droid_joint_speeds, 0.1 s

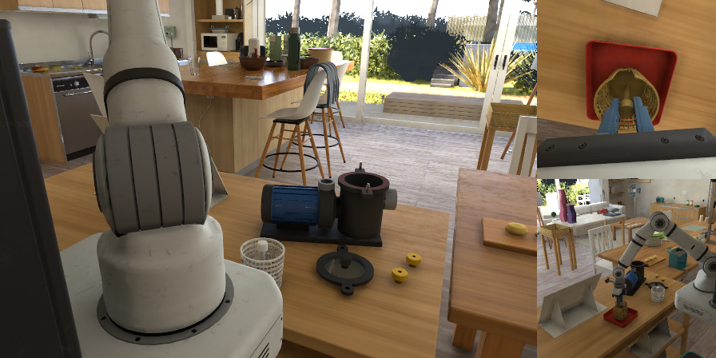R joints -46 46 102 0 32 25, 433 390 109, -1 0 -100, 36 -93 0, 20. Torso joints 585. Base. Camera -240 -296 528, 83 43 -36, 46 -89 1

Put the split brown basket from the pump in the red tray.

[0.00, 0.04, -0.01, 0.00, -0.02, 0.00, 1.00, 0.000, 0.000, 0.000, 0.00]
